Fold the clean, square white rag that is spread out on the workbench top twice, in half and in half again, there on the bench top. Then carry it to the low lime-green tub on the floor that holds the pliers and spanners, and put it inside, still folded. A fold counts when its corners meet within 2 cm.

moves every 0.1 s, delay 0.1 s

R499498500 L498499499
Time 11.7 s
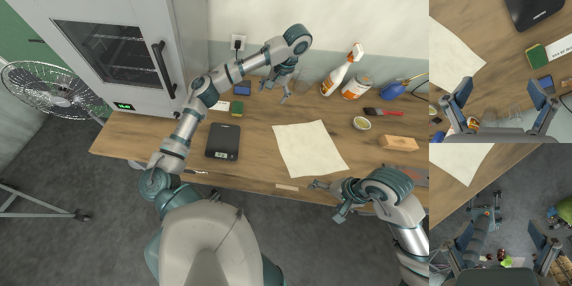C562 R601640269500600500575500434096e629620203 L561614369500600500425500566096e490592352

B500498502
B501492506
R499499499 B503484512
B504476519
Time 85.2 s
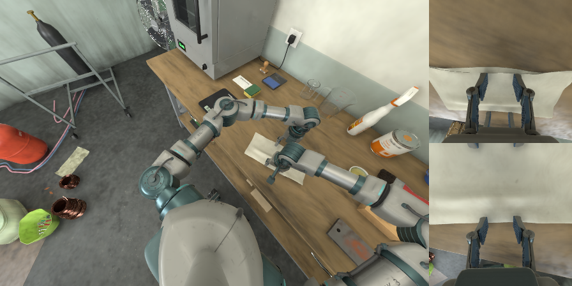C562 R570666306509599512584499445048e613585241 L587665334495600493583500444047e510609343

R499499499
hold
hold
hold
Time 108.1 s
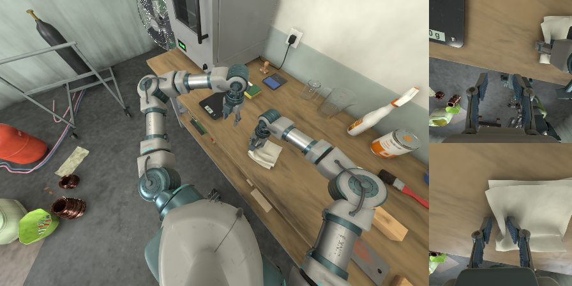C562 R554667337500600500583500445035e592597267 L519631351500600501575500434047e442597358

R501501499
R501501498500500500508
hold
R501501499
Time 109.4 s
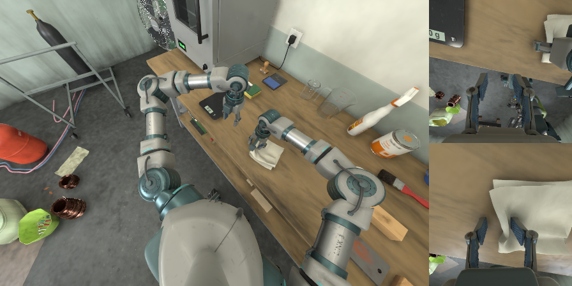C562 R555668337501600500583499445051e592598268 L519631351500600501575500434047e442597358

R506500495
R507501495
R507501494
R508501493
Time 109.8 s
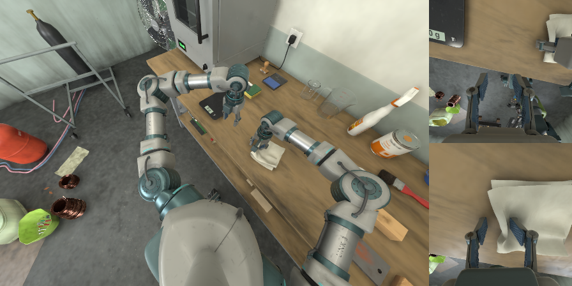C562 R557668336500600501583500445050e594597266 L519631351500600501575500434047e442597358

R508501493
R508501494
R508501494
R507501494
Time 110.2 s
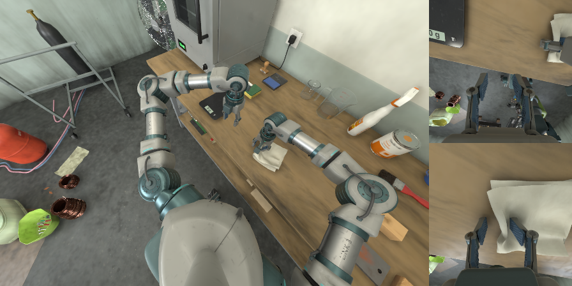C562 R560668334500600501583500445050e597597264 L519631351500600501575500434047e443597358

R507501494
hold
R503501497
hold
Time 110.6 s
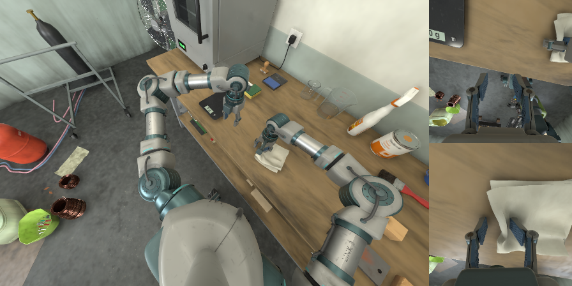C562 R561668333500600501583500445050e599597263 L519631351500600501575500434047e443597358

hold
R502501497500500500489
R504501496
R505501495499500500481
R505502495
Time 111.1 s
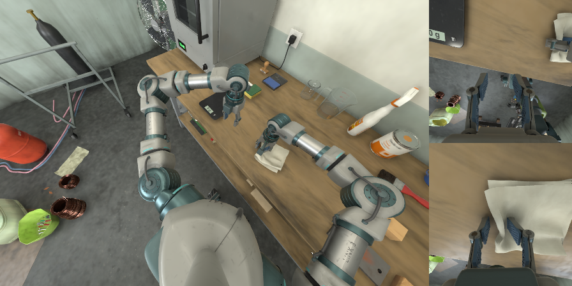C562 R562668332500600501583501445038e600597262 L519631351500600501575500434047e443597358

R506502495500500499485
R506502495
R507502495499500500490
R507501495499500500490
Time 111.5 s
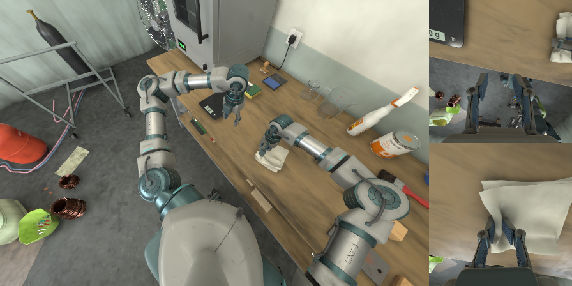C562 R564667331500600501584500445018e601597261 L519631351500600501575500434047e443597358

R506501495500500500490
R505502495500500500492
R505502495500500500494
hold
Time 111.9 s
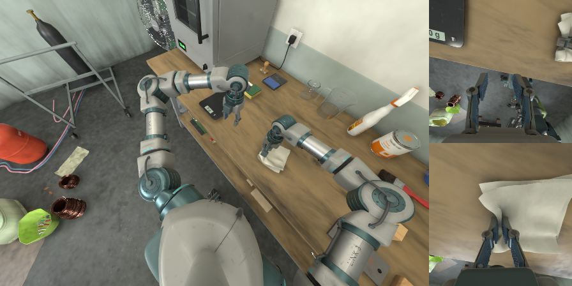C562 R566667330500600501583501445006e603596260 L519631351500600501575500434047e443597358

R502502497
hold
R501501498
hold
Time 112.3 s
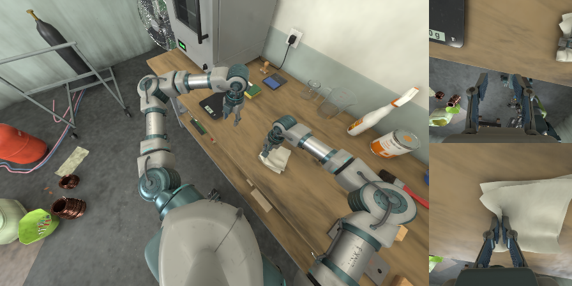C562 R567667329500600501583501445004e603596259 L519631351500600501575500434047e443597358

hold
hold
hold
hold
R501500498
R501501498
R501501498
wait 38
R501501498
R502501497
hold
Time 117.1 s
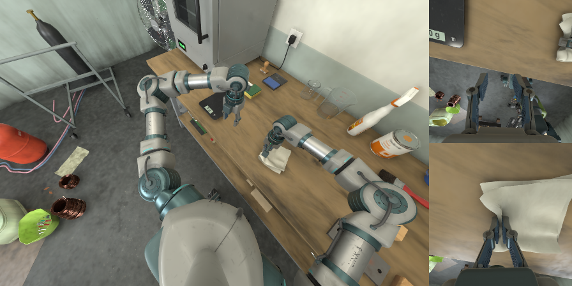C562 R567667329500600501583500445004e603596259 L519631351500600501575500434047e442597358

R502501497
hold
hold
R502499498
R505491496
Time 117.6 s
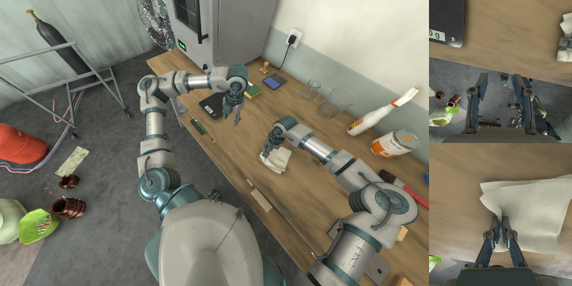C562 R567667329500600501584501445004e603596258 L519631351500600501575500434047e442597358

R509481493
R513469490
R516461487
R517458486
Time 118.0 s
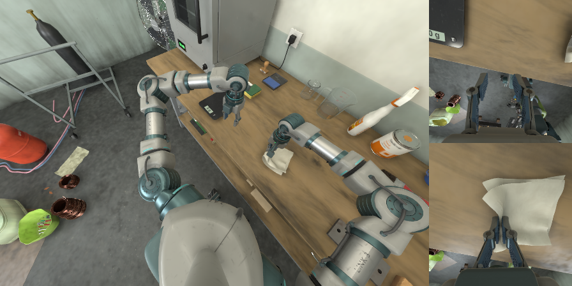C562 R570659326500600501584501445004e606592254 L518631351500600501575500434047e442597358

R517459484
R518461479
R518464473499501500500e509481476
R517468468499503500500
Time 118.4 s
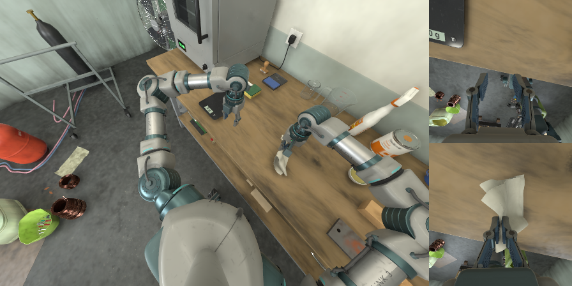C562 R578642320500600501584501445004e610585245 L518631351500600501575500434047e442597358

R516472464499505499500
R515477461499506499500
R513480460499505500500
R512483461499504500500
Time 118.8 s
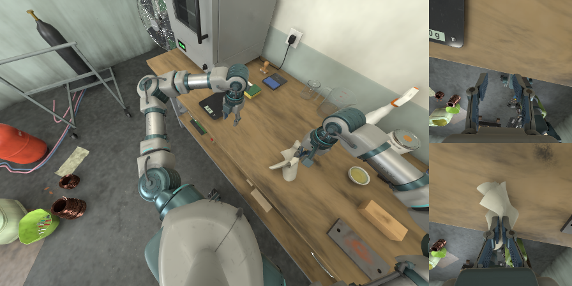C562 R585630305501600501580500440004e616578230 L518631351500600501575500434047e442597358

R512485464499504500500
R510487471499504500500
R508489479499503500500e502496483
R504494488
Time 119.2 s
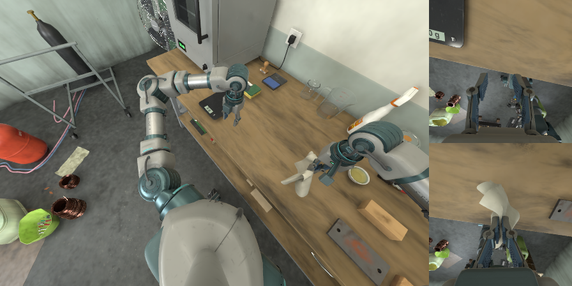C562 R590623290501600501576500435004e620577216 L518631351500600501575500434047e441597358

hold
hold
R500499499
hold
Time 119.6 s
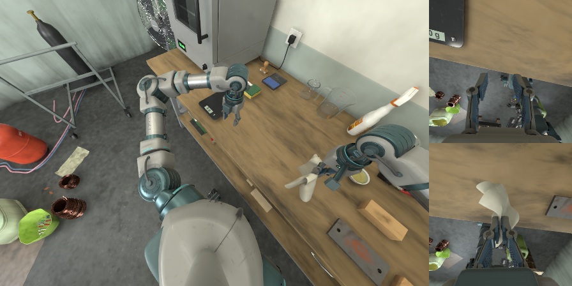C562 R591622288501600500575499434004e620576213 L518631351500600501575500434047e441597358

hold
hold
hold
hold
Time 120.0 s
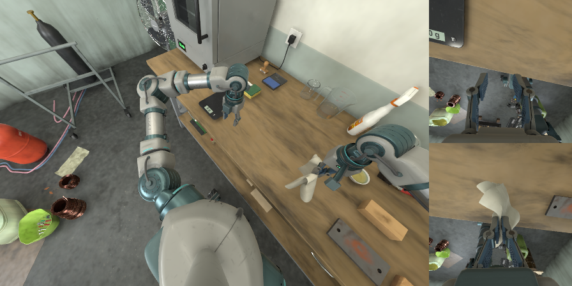C562 R591622288501600499575499434004e620576214 L518631351500600501575500434047e441597358

hold
hold
hold
hold
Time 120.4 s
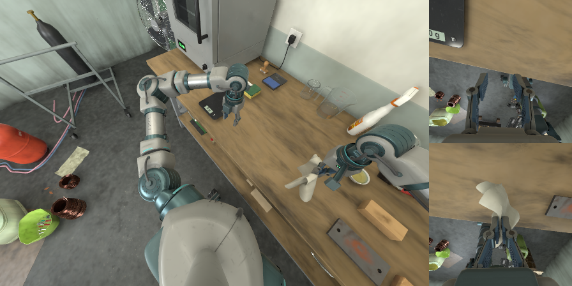C562 R591622288501600499575499434004e620576214 L518631351500600501575500434047e441597358

hold
hold
hold
hold
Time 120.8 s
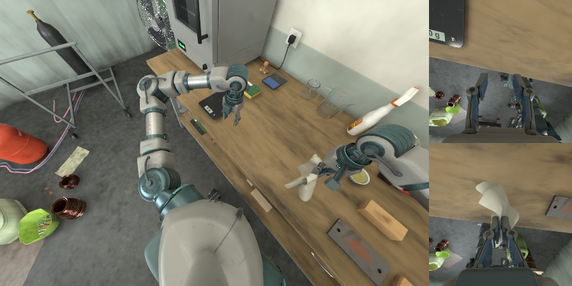C562 R591622288501600499575499434004e620576214 L518631351500600501575500434047e441597358

hold
hold
hold
hold
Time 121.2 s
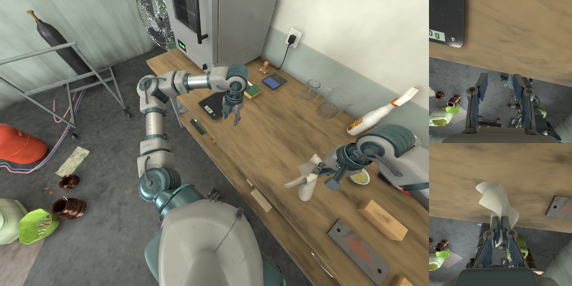C562 R591622288501600499575499434004e620576214 L518631351500600501575500434047e441597358

hold
hold
hold
hold
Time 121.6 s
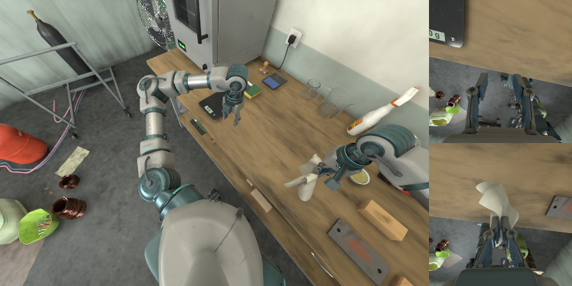C562 R591622288501600499575499434004e620576214 L518631351500600501575500434047e441597358

hold
hold
hold
hold
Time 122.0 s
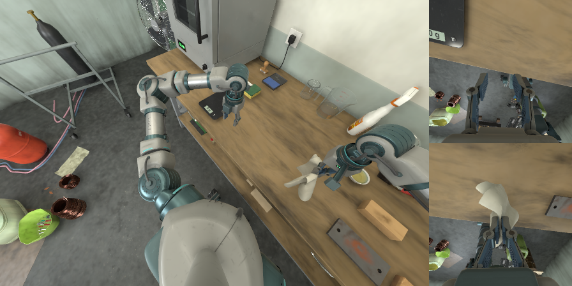C562 R591622288501600499575499434004e620576214 L518631351500600501575500434047e441597358

hold
hold
B498502502
B493507508
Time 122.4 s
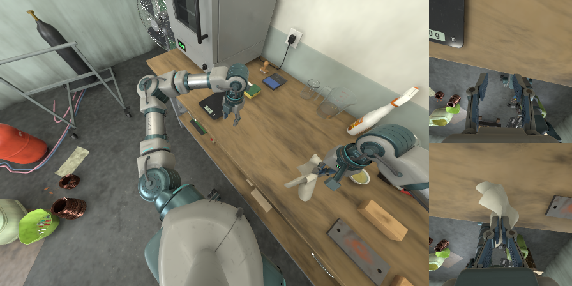C562 R591622288501600499575499434004e620576214 L518631351500600501575500434047e441597358

B487514515
B481520521
B475526526
B470531532
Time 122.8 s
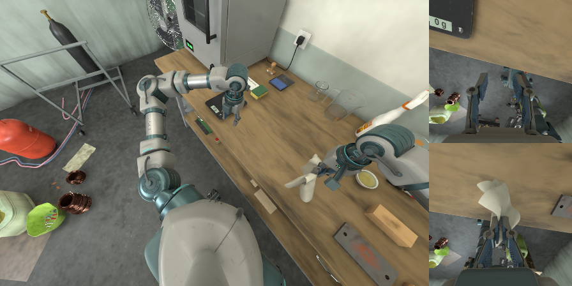C562 R590622288500600500575500434004e617575215 L517631352500600501575501434047e438597360

B465535537
B461538542
B458541546
B455544549
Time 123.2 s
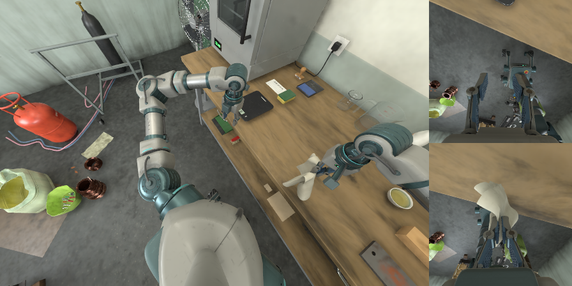C562 R590622288501600499575499434004e618575215 L517631352500600501575500434047e439598358

B452546551
B450548552
B450549553
B451549553
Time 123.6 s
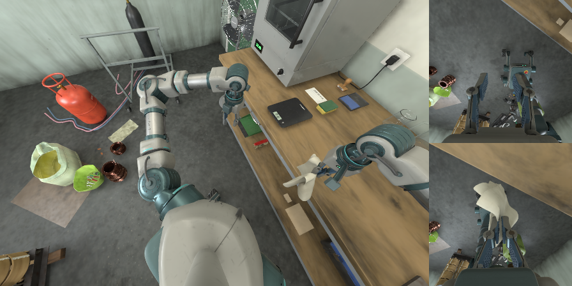C562 R591622287501600499575499434004e619576213 L518631351500600501575500434047e441597358

B451547553
B454545550
B456543547
B459540543
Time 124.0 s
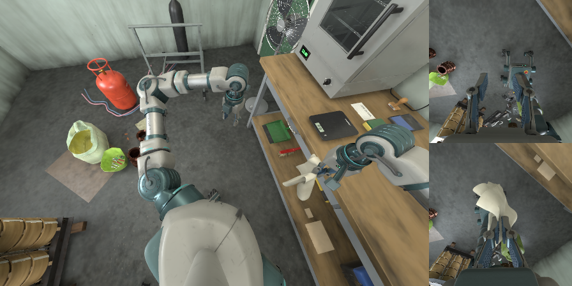C562 R592622287501600499575499434004e621575213 L518632351501600500575500434047e442597357

B464536539
B468532535
B473527529
B479522524
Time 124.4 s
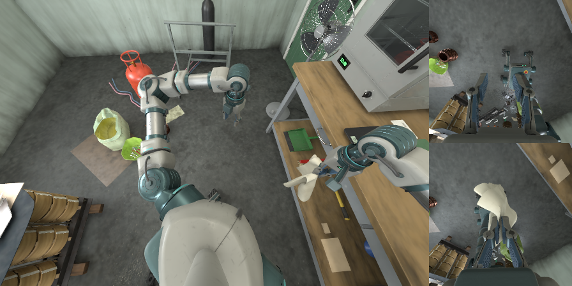C562 R593622287501600499575499434004e622576212 L519631351501600501575500434047e444597357

B485516517
B491510511
hold
B500503503
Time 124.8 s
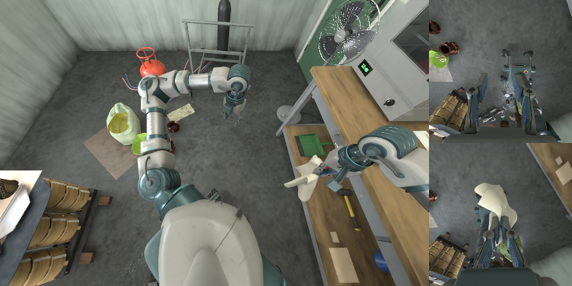C562 R593622287501600499575499434004e623576212 L520631350501600501575500434047e445597357

B501508507
B502515513
B503522519
B504529525
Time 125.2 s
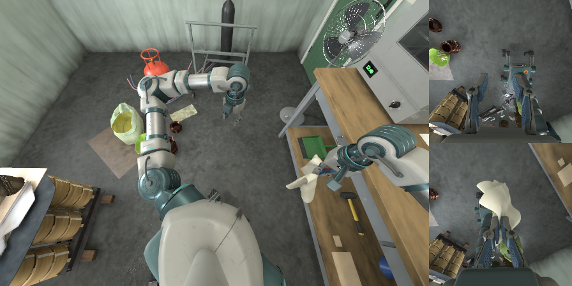C562 R591623288500600500575500434004e618576215 L517631352500600501575501434047e439597360

B504535531
B504540536
B505544540
B505548544
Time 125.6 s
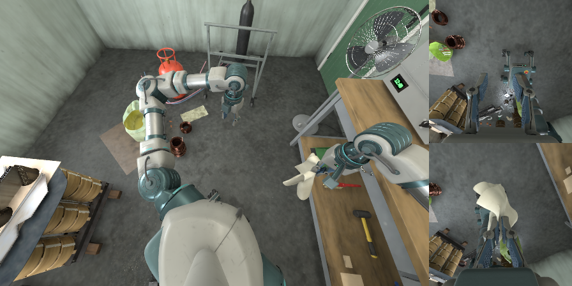C562 R590622289500600499575499434004e618575216 L516631353500600501575500434047e438598359

B505553548
B505557552
B506561556
B506565559
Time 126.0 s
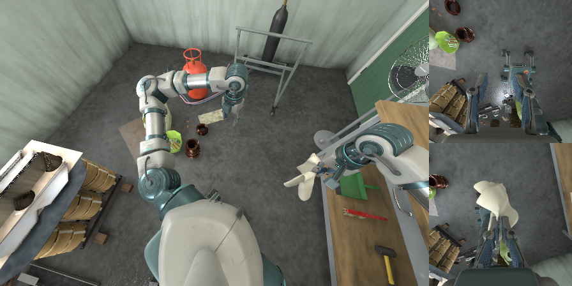C562 R590622288500600500575499434004e618575215 L517631352500600501575501434047e439598359

B506568561
B506570563
B506571564
B505571564
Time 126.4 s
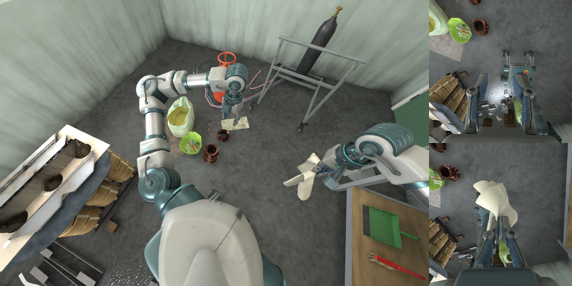C562 R590622288500600499575499434004e618575215 L517631352500600501575500434047e439598359

B505571565
B506571565
B506570564
B506569563
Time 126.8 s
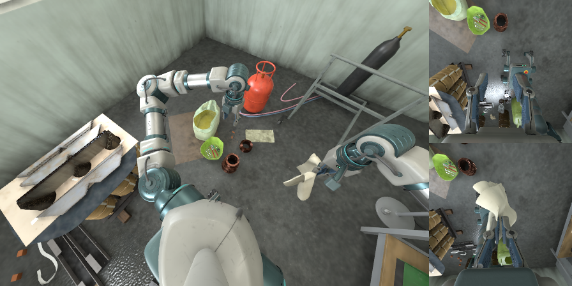C562 R591622287501600499575499434004e620575213 L518631351500600501575500434047e441597358

B506567561
B505565558
B505562556
B505558552
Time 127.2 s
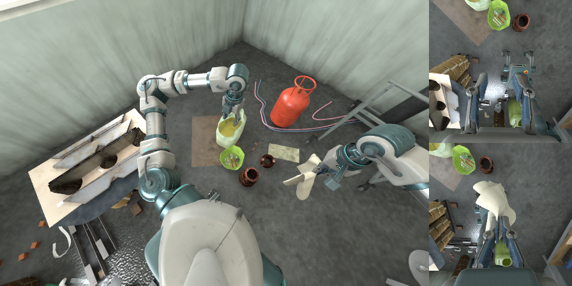C562 R591622287501600499575499434004e620575213 L518631351500600501575500434047e441597358

B505554549
B505550545
B505544541
B504539536
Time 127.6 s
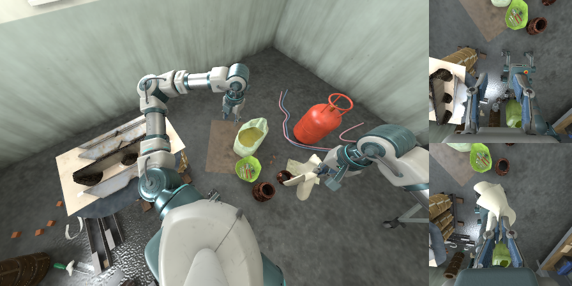C562 R592622287501600499575499434004e621576212 L519631351501600500575500434047e443597357

B504534531
B503528526
B503522520
B502516514
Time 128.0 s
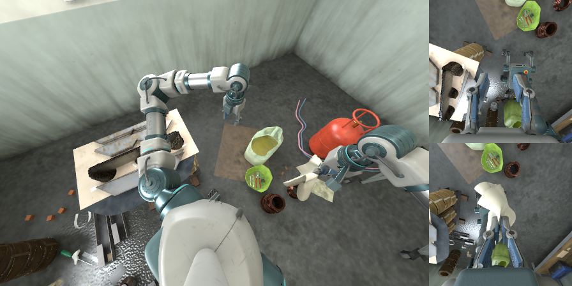C562 R592622287501600499575499434004e622576211 L519631350501600500575500434047e443597357

B501509509
hold
hold
hold
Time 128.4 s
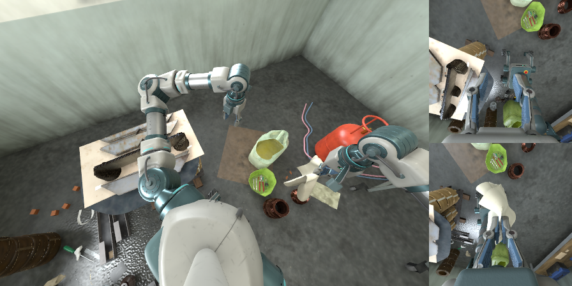C562 R593622286501600499575499434004e622576211 L519631350501600500575500434047e444597357

hold
hold
hold
hold
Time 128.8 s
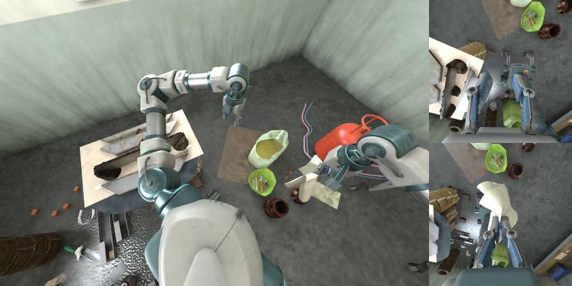C562 R591622287501600500575499434004e620576213 L518631351500600501575500434047e441597359

hold
hold
hold
hold
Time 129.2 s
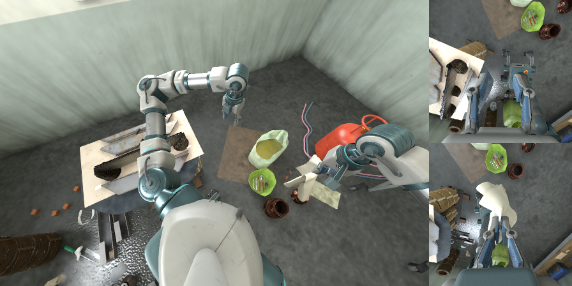C562 R591622288501600499575499434004e620576213 L518631351500600501575500434047e441597358

hold
hold
hold
hold
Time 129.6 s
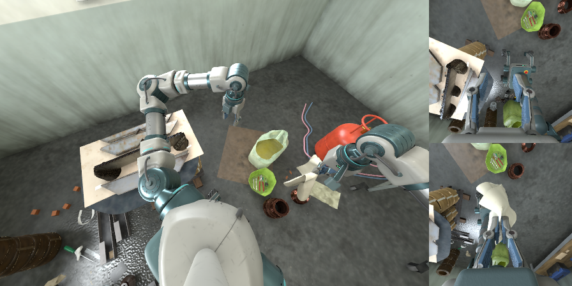C562 R591622288501600499575499434004e620576213 L518631351500600501575500434047e441597358

hold
hold
hold
hold
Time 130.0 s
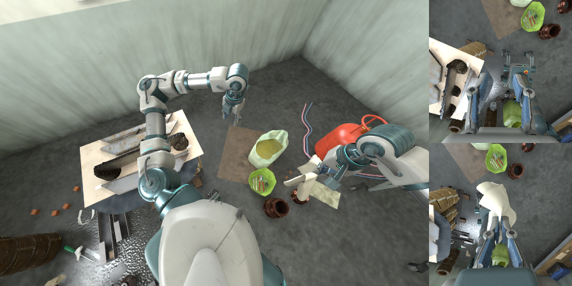C562 R591622288501600499575499434004e620576213 L518631351500600501575500434047e441597358

hold
hold
hold
hold
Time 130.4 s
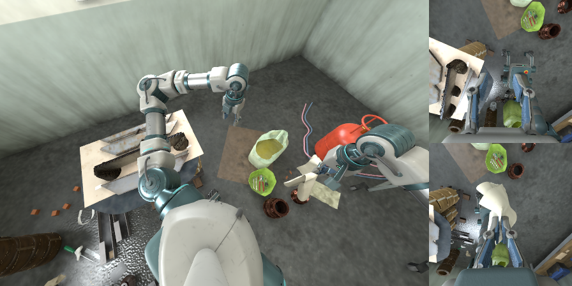C562 R591622288501600499575499434004e620576213 L518631351500600501575500434047e441597358

hold
hold
hold
B501501500
B509504501
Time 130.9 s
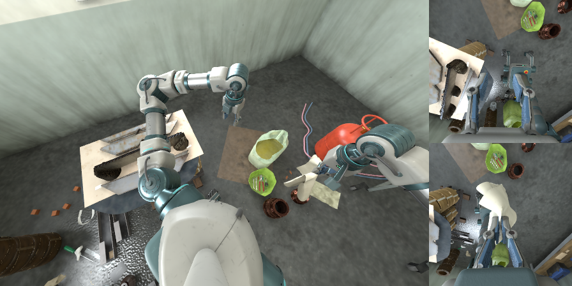C562 R591622288501600499575499434004e620576213 L518631351500600501575500434047e441597358

B522508502
B535513503
B545518504
B552520505
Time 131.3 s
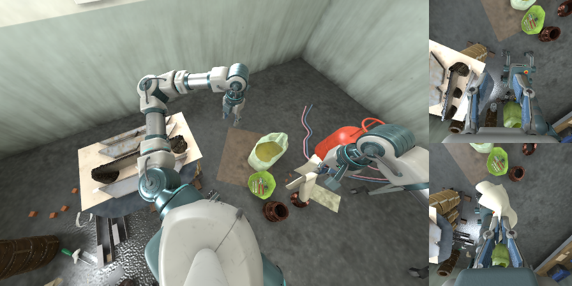C562 R591622289501600500575500434004e620576216 L518631352500600501575501434047e441598361

B553520505
B549518504
B542515504
B530510503
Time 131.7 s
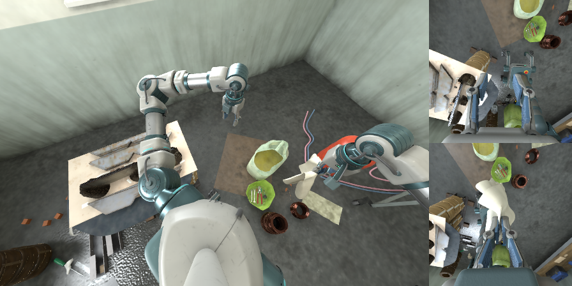C562 R591622287501600499575499434004e620575213 L518632351500600500575500434047e441597357

L500497495 B515505501
hold
hold
hold
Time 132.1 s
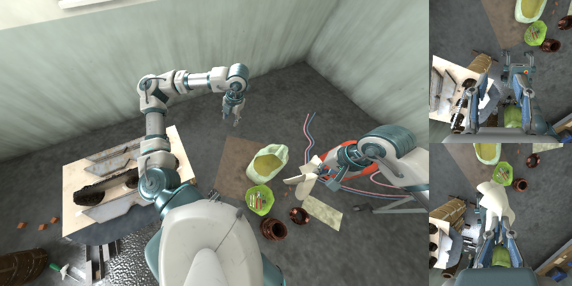C562 R592622286501600499575499434004e621576211 L518632350500600500575500434047e442597356

hold
hold
hold
hold
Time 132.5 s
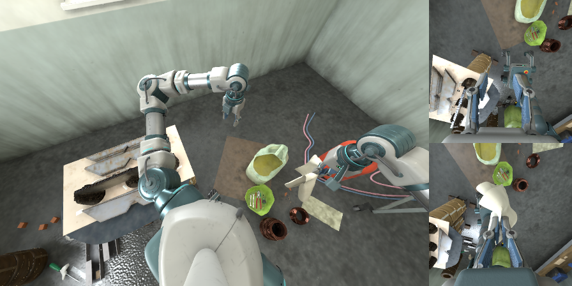C562 R591622288501600500575499434004e620576213 L518631351500600501575500434047e441597358

hold
hold
hold
hold
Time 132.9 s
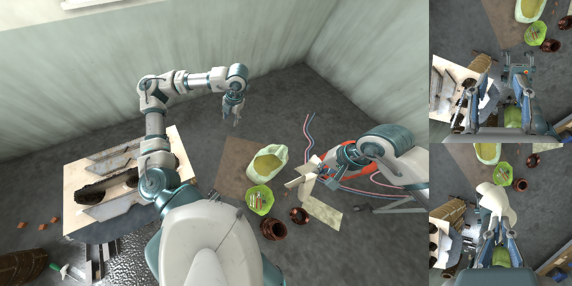C562 R591622288501600499575499434004e620576213 L518631351500600501575500434047e441597358

R497512499500499500500 L502496500
R495526501500498500500 L504493502
R496537503500497500500 L507492503
R497542505500497500500e505517510 L508492503
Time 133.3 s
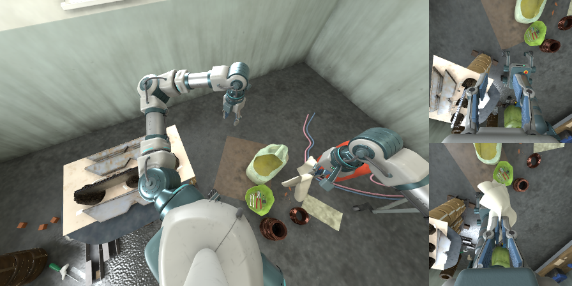C562 R590628288501600499576499435004e621578215 L519630352500600501575500434048e443597359

R495547505501496500500e504519513 L508492503
R493548505501496500500e504521514 L508491503
R492548505501496500500e503521515 L509491502
R493548505501496500500 L509492502e510491499
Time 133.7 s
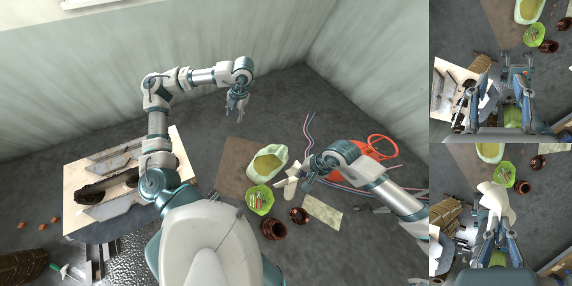C562 R588649291501600499580499440004e623586220 L522627354500600500575500434048e446595359

R492548505501496501500 L509491503e508488498
R489549505501497501500 L509491503e510492499
R489550506501497500500 L509491503e510493499
R491550507500496500500 L508491504
